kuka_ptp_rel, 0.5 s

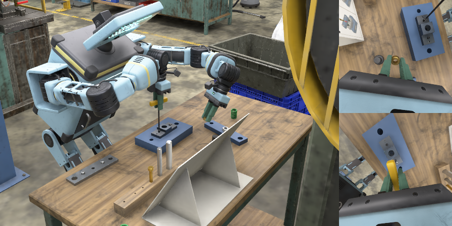R joints 128 14 -79 105 -78 100 -158, 408 -4 175, 0 0 -100, 95 -32 0, 15. L joints 119 27 -83 70 115 -90 -76, 575 109 120, -24 -41 -88, -87 50 0, 22. Torso joints 382. Base. Camera 1330 -1248 940, -51 73 -46, 82 57 -1

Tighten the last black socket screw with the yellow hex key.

R: PTP_REL {A1 -0.33, A2 0.07, A3 -0.15, A4 0.37, A5 -0.52, A6 -0.08, A7 -1.26}
R: GRIP(0.1)
L: GRIP(0.4)
